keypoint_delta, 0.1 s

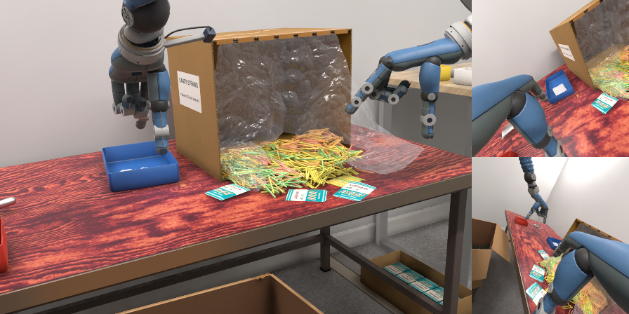R 353 267 1143, -32 95 -1, -92 -31 25, 111, tips 27 -18 196, 27 167 197, 10 70 119, -19 65 106. L -208 248 1064, -5 99 11, 42 12 -90, 107, tips 26 17 196, 27 -160 200, 11 -70 120, -19 -65 107. Camera 473, -2 29 96, 100 6 0

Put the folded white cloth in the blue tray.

R500500500499500500499500500t500501500i500500500m500500500r500500499 L505498489504496491503505492t500500500i500494498m499500500r500500500
